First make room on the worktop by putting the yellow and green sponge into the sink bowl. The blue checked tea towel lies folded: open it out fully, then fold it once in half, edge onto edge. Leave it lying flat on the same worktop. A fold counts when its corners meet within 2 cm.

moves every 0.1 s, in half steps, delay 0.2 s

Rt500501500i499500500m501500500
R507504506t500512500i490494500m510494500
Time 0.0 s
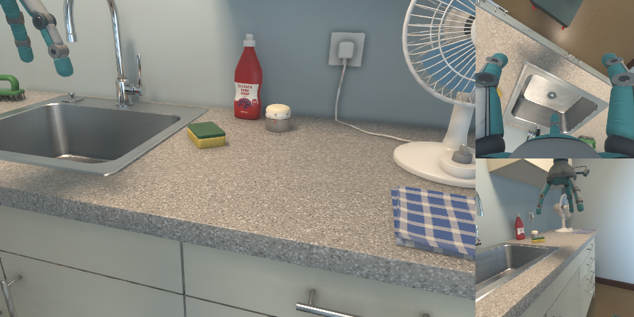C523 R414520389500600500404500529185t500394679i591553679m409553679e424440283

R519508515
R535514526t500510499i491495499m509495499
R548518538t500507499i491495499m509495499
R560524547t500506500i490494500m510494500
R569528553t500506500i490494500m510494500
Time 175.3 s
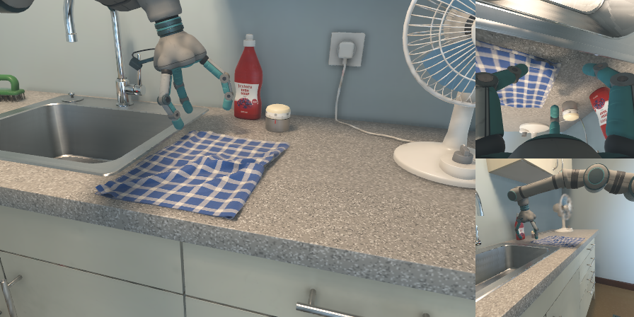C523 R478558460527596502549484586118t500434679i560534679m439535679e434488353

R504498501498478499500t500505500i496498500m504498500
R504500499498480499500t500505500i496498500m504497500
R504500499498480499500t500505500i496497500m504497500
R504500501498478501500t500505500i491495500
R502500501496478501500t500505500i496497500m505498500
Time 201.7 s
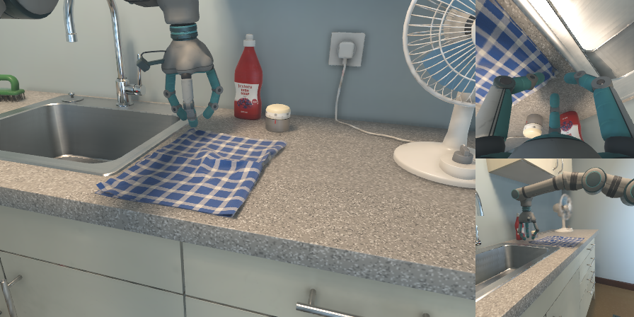C523 R476562463506600507498493600044t500468679i527515679m473516678e439491355

R502514501490500508500t500508497i490494496m510494496
R502514499492500506500t500501500i499500500m501500500
R499508496t500506498i493496497m507496497
R499504496498500501500t500498501i504502502m497502502
hold
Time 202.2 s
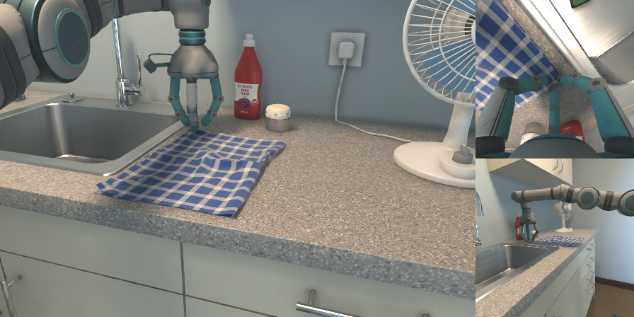C523 R476566462500600500498500600031t500473678i521512677m478512677e442509361

hold
hold
hold
R498504501
R497508503
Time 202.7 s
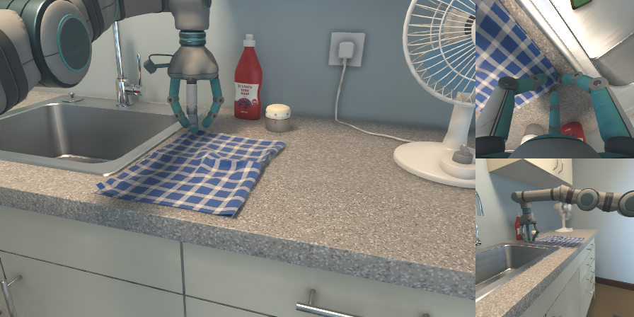C523 R476566462500600500498500600036t500472678i524514679m476514679e442510362

R498508501
R500506500e501494498
hold
Rt500504500i495498500m504498500
hold
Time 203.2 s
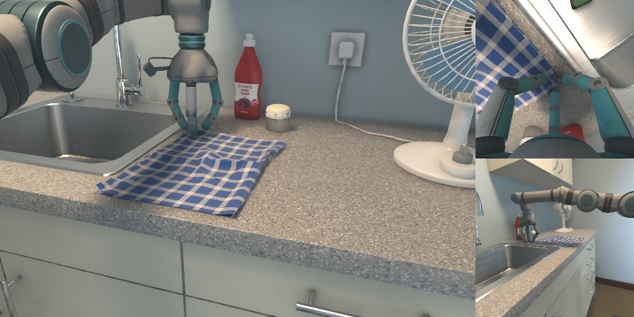C523 R476567462500600500498500600036t500472678i524514679m476514679e442511362

Rt500504501i495497500m504497500
Rt500504501i495497500m504497500
Rt500505500i495497500m504497500
Rt500506500i495497500m505498500
Rt500506500i495497500m505498500
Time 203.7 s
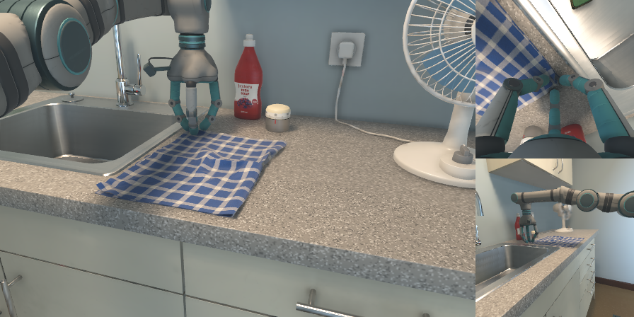C523 R476567462500600500498500600021t500479679i517510679m482510679e442511362

Rt500505500i495497500m505497500
Rt500506500i495497500m505497500
Rt500506499i494497499m505497499
Rt500506499i494497499m505497499
Rt500506500i495497500m505497500
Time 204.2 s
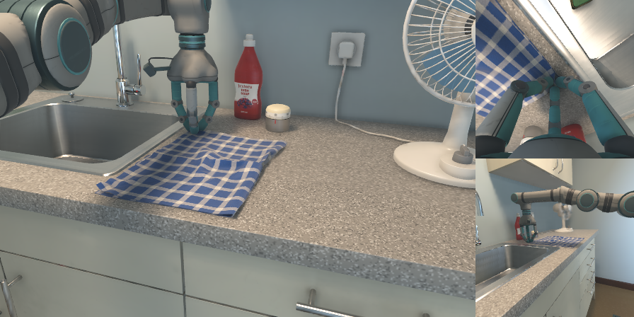C523 R476567462500600500498500600004t500488679i510506680m489506679e442511362

Ri494496499
Rt500507499i493495498m505497500
R500500500t500504498i496496497m506496499
Rt500507497i492494495m505497497
Rt500512494i485490491m511494493
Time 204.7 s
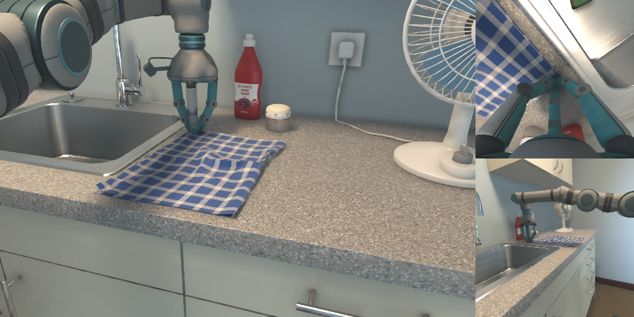C523 R476567462500600500498500600000t500491681i508506682m493504681e442512362

Rt500516491i480487486m516491488
R500494500502500499500t500517490i478485485m518489487e498468493
R501482498505500497500e495420480
R498472493507500496500e491394471
R496468491510500494500
R496466491510500494500i479488485
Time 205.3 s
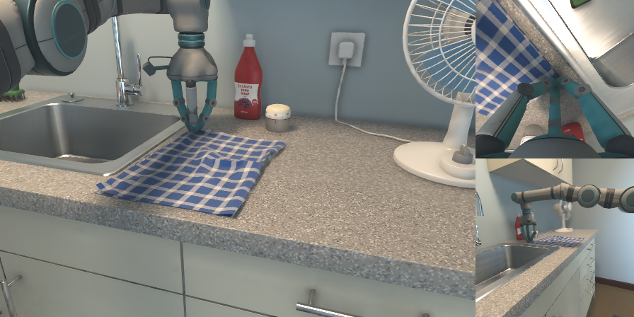C523 R476565462501600502498498600000t500492680i507504681m493504680e441498358

R496462493507500496500
R494466492505500495500
R492466492505500495500t500502499i498498498m502499499
R491468494507500496500i498498498
R493470494t500503498i497498497
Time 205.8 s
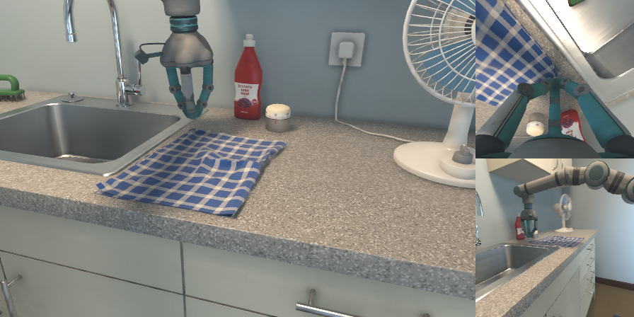C523 R475556460506599510497491600000t500492680i507505682m493504680e438481350

R495478497502500499500t500504498m503498498
Ri495497497m504497498
Rt500505497i494496496m505497497
Rm504497497
hold
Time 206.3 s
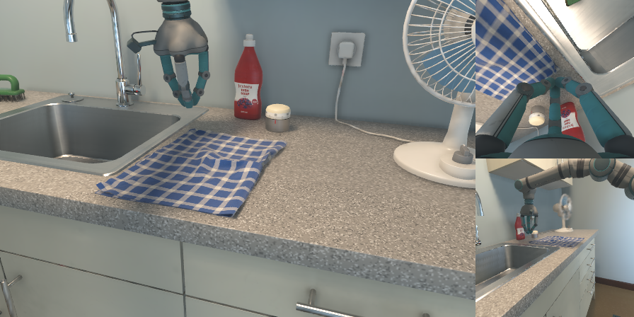C523 R473550459508599513497487599000t500491680i509505681m492505680e437477347

Ri494496496m505497497
Ri493496496m506496497
R498498499
hold
Rm505497496
Ri494496496
hold
Rt500505497i493495495
R501502502501498498500t500504497i494496496
R507510504502488494500t500500498i498498497m501500498
R511520507500480492500t500493499i504502498m495503499
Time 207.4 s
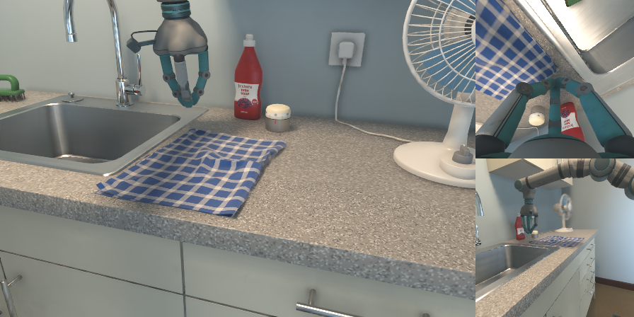C523 R473550459508599513497487599000t500491680i508505680m492505680e437477347

R514522510499478489500t500489500i509505499m490506500
R514524508499476489500i508504500m492505501
R514522508501476490500t500492500i508504500m492505500
R514522510501476490500t500495500i506503500m494503500
R510522509499478489500m496502500
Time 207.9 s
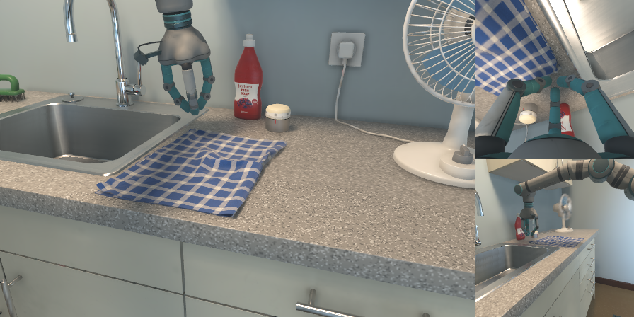C523 R477556461513598515476489597018t500480679i516509679m484510679e437478348

R507522504498482491500
R505522503501490496500i500501500
R504520501t500501500m500499500
R502518501
R500516500
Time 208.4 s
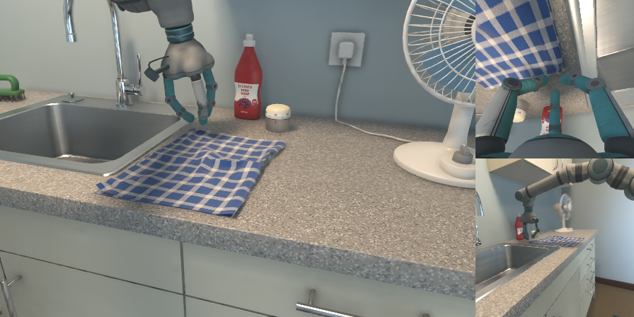C523 R479562463517597517461491592028t500476679i521512679m480512679e437480349

hold
hold
hold
hold
R500506500499500498500
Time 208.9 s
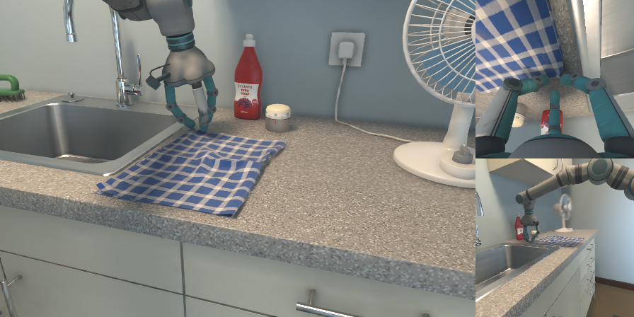C523 R479565463517597517461491592027t500477679i520512679m480512679e437480349

R499512502497500495500
R499514502
R500510500
R500506500
Rt500497500i502501501m498501500
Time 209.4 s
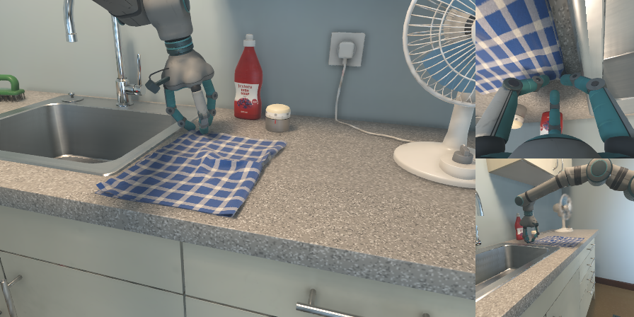C523 R479567463520597516461493592027t500477679i520512678m480512679e436481350

R502502499i503501501
R507502498t500496500i506503501m496502500
R507502498499500502500t500497500i506503501
R507502498t500496500i508504501m496502500
Ri508504501
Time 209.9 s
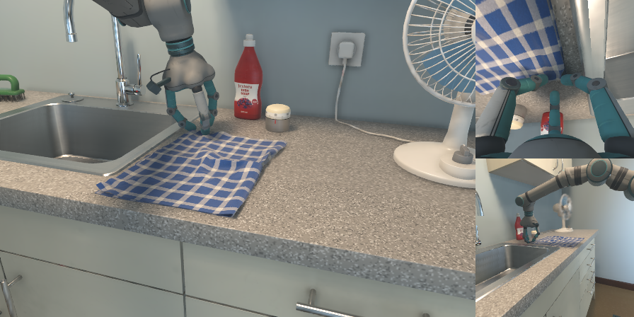C523 R480567463519597516461493592034t500473679i522513678m476513679e437481350

R504502499t500496500i509504501m496502500
R504502499502500501500t500497500i509504502
R504502499i508503502
R502502499
R500502500i505502502
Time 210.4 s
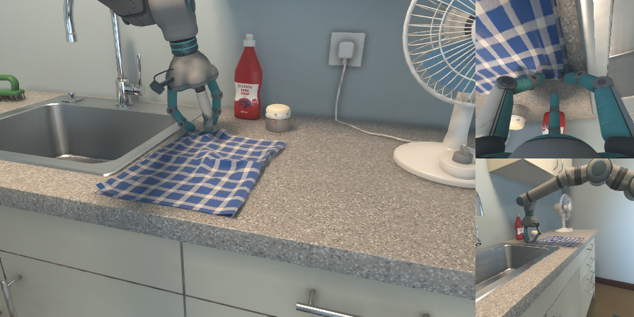C523 R482567463518597517461491592046t500468679i529517678m472516679e438481350

R500496500
R498488499i504501502
R498480499i502500502
R500476500i497499500
R502478501i495498499
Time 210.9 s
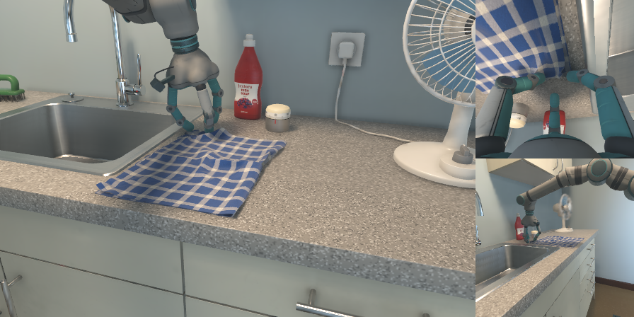C523 R482565463518597516461492592049t500468679i534518680m472516679e438480350

R500482500
Ri497499499
R500496500
hold
hold
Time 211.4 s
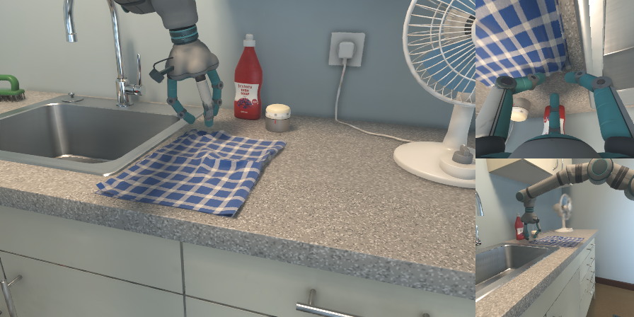C523 R482561463518597516461492592045t500468679i528517679m472516679e438480349

R496500501497504505500t500502499i497498499m503499499
R492502500493510511500t500508497i489494496m510495496
R491506496493512513500t500505500i496497500m504498500
R491504496495512511500i498498501m502499501
R490504497495512511500t500501502i500500502m500500502
R492504500493510513500t500503499i495497498m504498498
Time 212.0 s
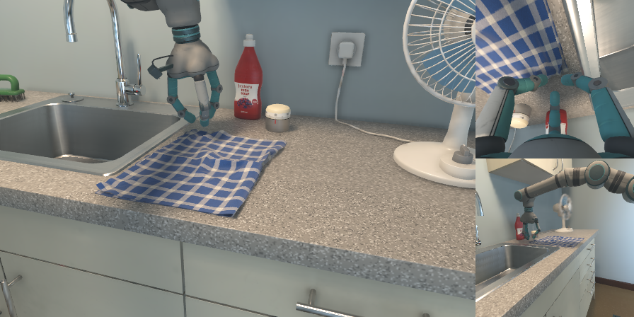C523 R479562462511599511469493595034t500473678i523513678m477513678e439485352

R494508498491510512500t500513494i483490491m516491491
R494508498491510510500t500504498i495497498m504498498
R497508503492508508500t500510496i488493494m512493494
R500512500492506508500t500495504i508505505m494504506
R501510496494502507500t500502500i497498499m502498500
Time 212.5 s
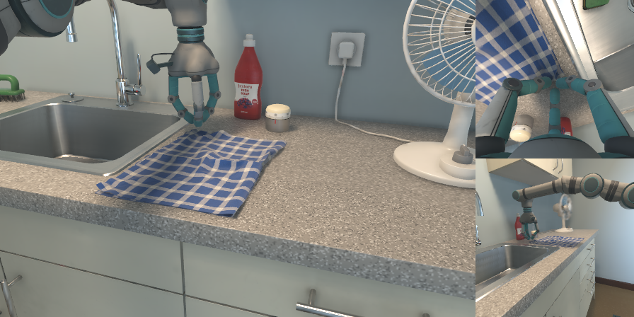C523 R477564462502600503479498598012t500482675i512507674m487508674e441501359

Rt500494504i509505505m492504505
R499502498
Rt500496502
hold
hold
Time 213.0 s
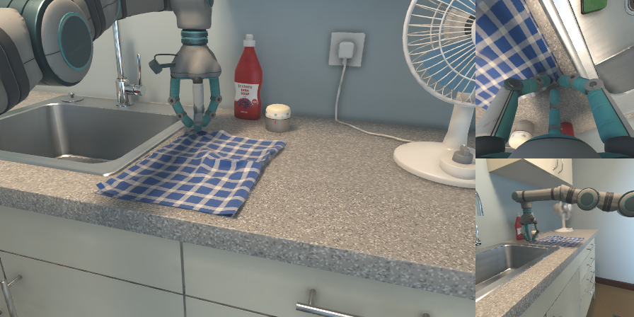C523 R477565461500600500480500598024t500478679i519510678m481511678e443510361

R500504500
R500510500
R500512500
R500510500
hold
hold
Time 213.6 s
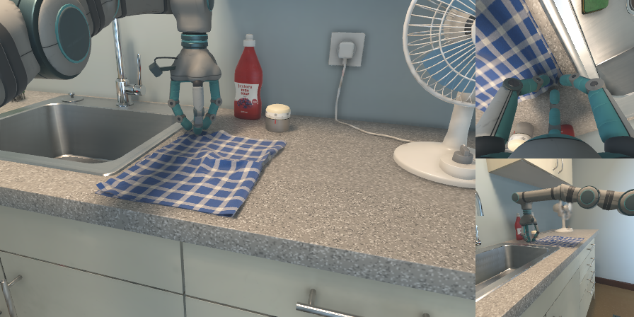C523 R477568461499600500480500598025t500477679i519511678m481511678e442507361

Rt500505500i496498500m504498500
R500500500
Rt500505500i496498500m504498500
Rt500505500i496498500m504498500
Rt500505500i496498500m504498500
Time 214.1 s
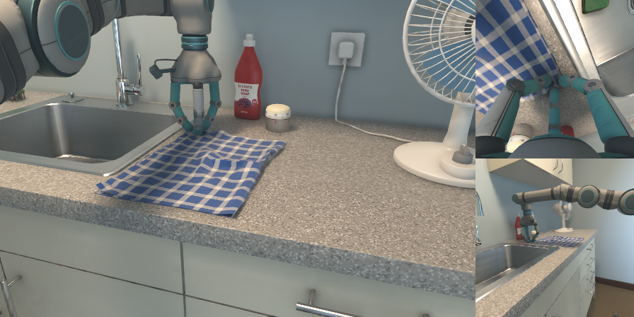C523 R477568461500600500480500598017t500482679i516509679m484509679e442507361

Rt500505500i496498500m504498500
Rt500505500i496497500m504497500
Rt500505500i496497500m504497500
Rt500505500i495497500m505497500
Rt500506499i494497499m505498499
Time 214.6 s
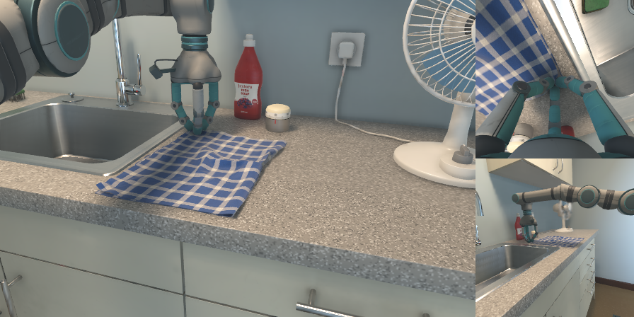C523 R477568461500600500480500598004t500489680i511506679m490506679e442507361

Rt500508499i493496499m506497500
Rt500503498i497498498m506496499
Rm507496498
Rt500511495i489493494m509495494
Rt500516493i483490490m513492490
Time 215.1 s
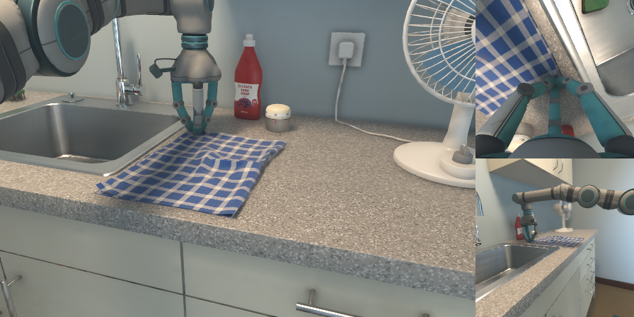C523 R477567461500600500480500598001t500490681i511507681m493504681e442507361

Rt500519490i478487486m518489486
Rm516490488
R498494499501502498500
R499486498503502497500
R499480496505500497500
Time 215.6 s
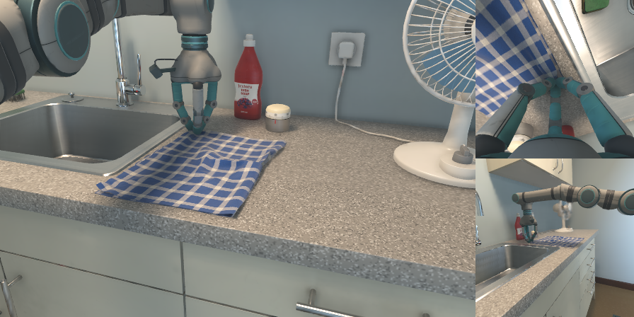C523 R477567461500600500481500598000t500492681i510507681m496505679e442506360

R499478496
R499486498502500499500
hold
hold
hold
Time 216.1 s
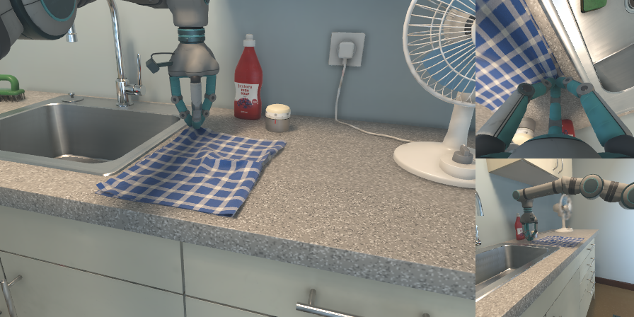C523 R477563461502600503481497598000t500492681i510507681m496505679e441496357

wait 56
R500498500
R496490499502500499500
R492480498505500497500
R489472495507500496500
R489470493510500494500
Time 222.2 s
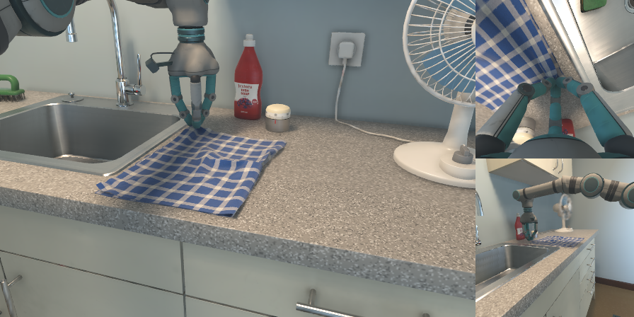C523 R476562461503600504481496598000t500492681i510507681m496505679e440491355

R489464495510500494500
R489466495507500496500
R491470496505500497500
R495474497503500497500
R497488497
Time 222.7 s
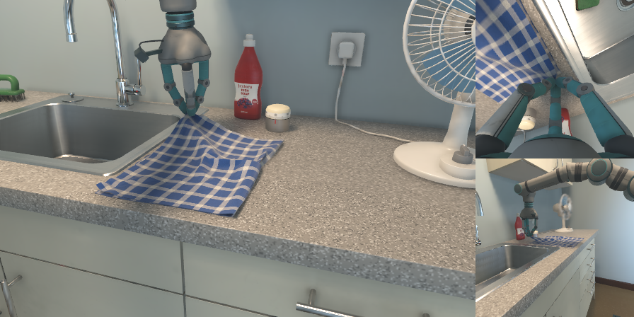C523 R474553459507599512480490598000t500492681i510507681m496505679e437478348

hold
hold
hold
hold
R500498500502500501500
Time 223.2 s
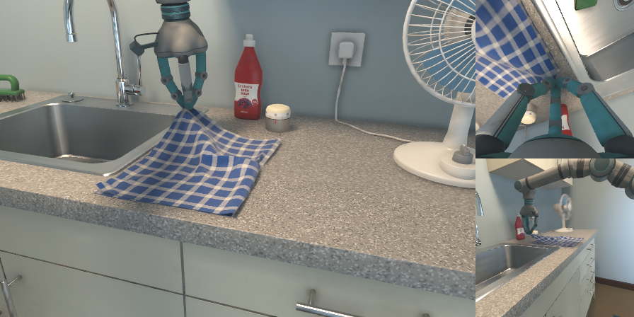C523 R473551459508599513480489597000t500492681i510507681m496505679e437477347

hold
hold
hold
hold
hold
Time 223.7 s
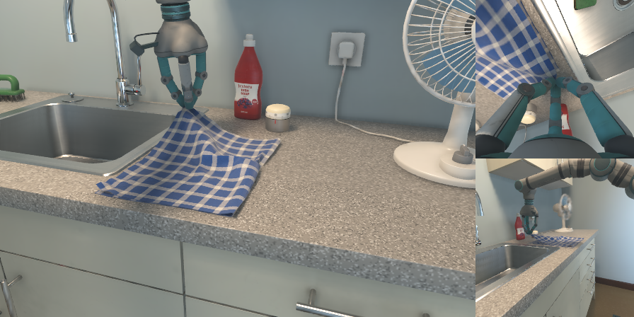C523 R473551459508599513480488597000t500492681i510507681m496505679e437476347

hold
hold
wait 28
R499512504496500501500
R497526510493500504500
R496538514490500506500
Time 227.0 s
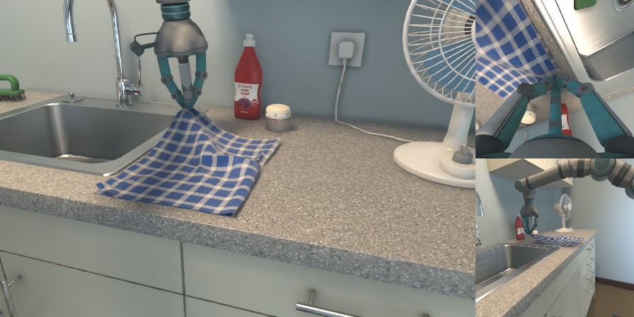C523 R473551459508599513480489597000t500492681i510507681m496505679e437478348

R496536514492500506500
R497538512492500506500
R499532510490500506500
R500528508493500504500
R498522506495500505500
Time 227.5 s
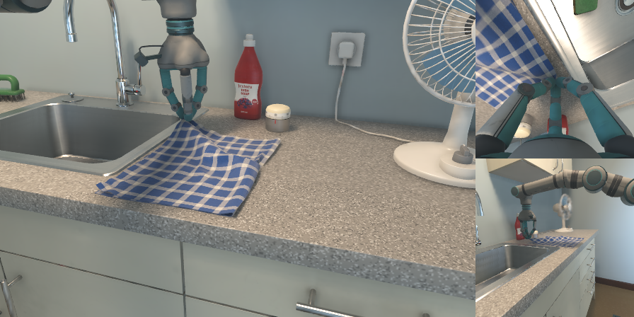C523 R472561462503600504481496598000t500492681i510507681m496505679e439496358

R499516504495500503500e506594524
Re504568516
hold
R500500500
hold
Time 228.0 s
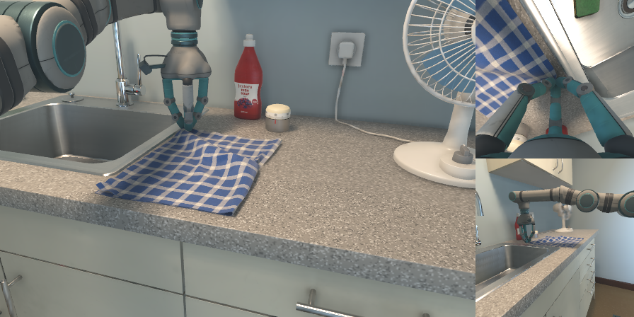C523 R472566463500600500481500598000t500492681i510507681m496505679e440513362

hold
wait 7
Rt500516491i481487487m513490490
Rt500505495i491494492m503496495
Rt500490498i505501496m490504499
Rt500489497i510505497m484507500
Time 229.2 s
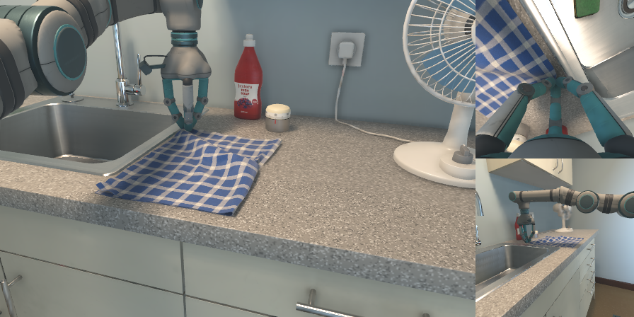C523 R472566463500600500481500598000t500491681i510507681m496505678e440513362

Rt500486499i511506499m486507502
Rt500492500i508504501
Rt500497501i503501501
hold
hold
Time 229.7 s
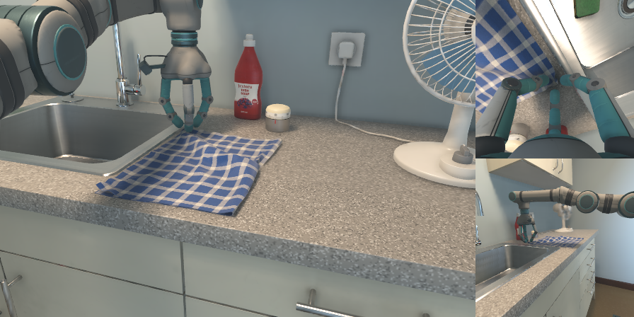C523 R472566463500600500481500598027t500477679i521511679m480512679e440513362

hold
R499494502502500501500t500497500i502502500m497502500e499480496
R500488506505500497500e495434486
R501484504508500494500
R499482498511500490500t500493500i507504500m493503500
R501474502512500485500t500492500i507504500m493504500
R503468513513500481500i506503500m494503500
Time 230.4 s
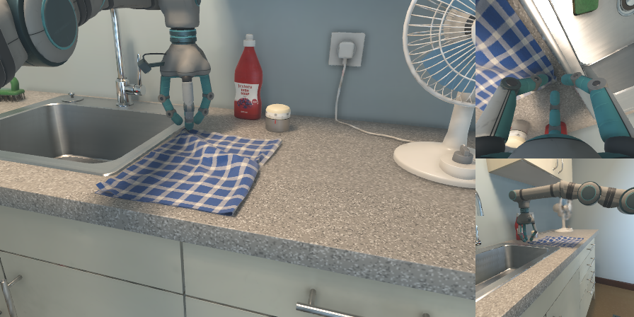C523 R472564464503600504481496598033t500474679i522513679m477513679e438495357

R504478518509500482500t500493500i507504500m493504500
R504484516506500485500
R504492509
hold
hold
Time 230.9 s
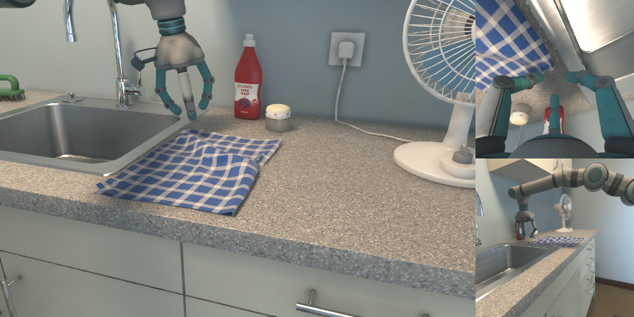C523 R473558468517598513480491597056t500462679i533519679m468519679e434488355

R497498481
R490494460501498498500
R486490444502496499500
R486492436502496501500
R484490429500496500500
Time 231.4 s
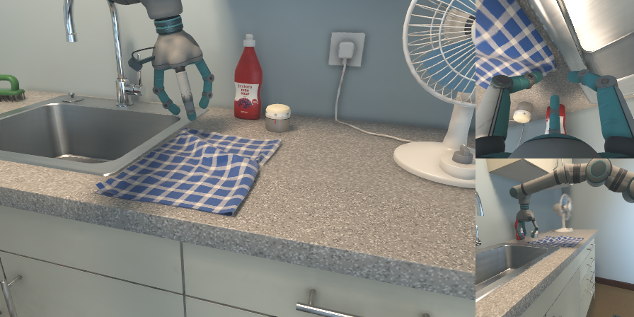C523 R472557462518597514478490597057t500462679i533519679m467519679e433475347

R480492420500496500500
R477492413500494500500
R476494405500494500500
R473498398502496501500t500501500m501500500
R471502397502496499500t500505498i496497498m505497498
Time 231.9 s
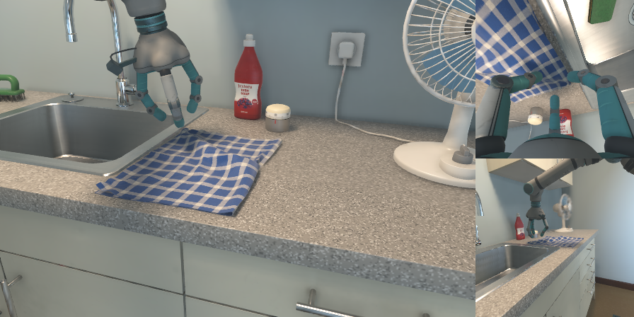C523 R467555440518597517473488596057t500462679i533519679m467519679e430455325

R469504397501496498500t500503500i497498500m503498500
R467508398501498498500t500506498i493496498m507496497
R469510399501498498500t500501501i498499501m501500501
R468512401501498498500t500504499i496498499m505497499
R469510405502496499500t500508497i491495496m510494496
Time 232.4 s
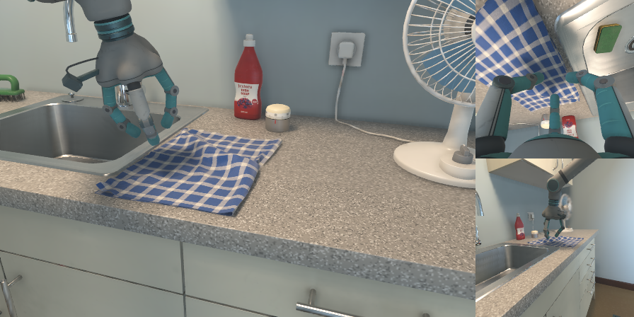C523 R458556411519596520470486594046t500467678i529516677m472516677e427442298

R474510417t500502499i497499499m502499499
R479506432501498498500t500496502i503502502m495502502
R484504452m493504504
R491504471
R497502487
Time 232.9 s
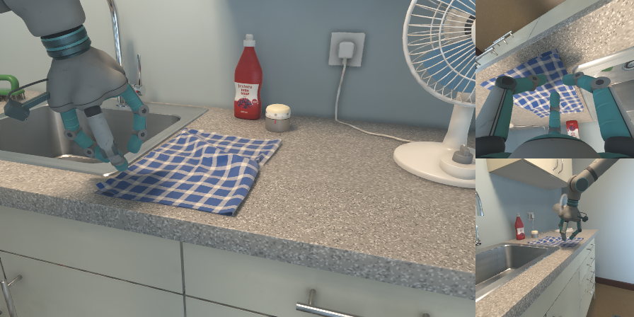C523 R451558389521595524467484593042t500469678i526515677m474515677e427439277

R499500496
hold
hold
R513496506t500493500i507504501m494504500
R528492512t500481500i517510501m483510500
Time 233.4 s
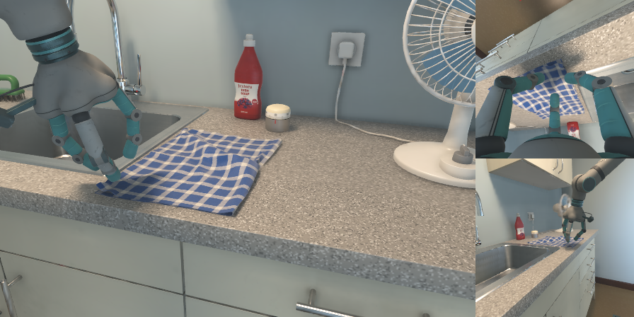C523 R450559386520595523467485593046t500467679i528516678m471516679e427439276

R539490517t500471500i526515500m474515500
R544490520t500470500i527515500m473516500
R546490521
R546488521
R546488522
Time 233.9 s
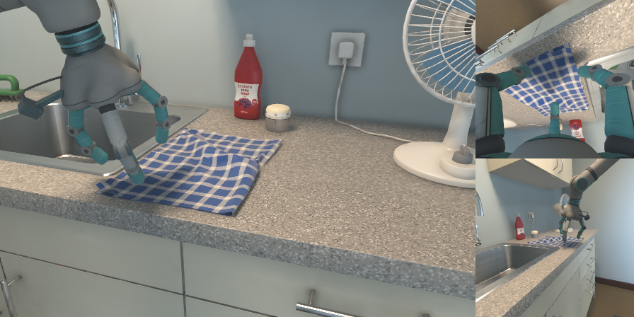C523 R461557390520595523467485593116t500431679i558534679m442534680e427439281

R546492522
R548494523500500500500
R548496523499500504500
R546500522496500509500
R544500522492502514500
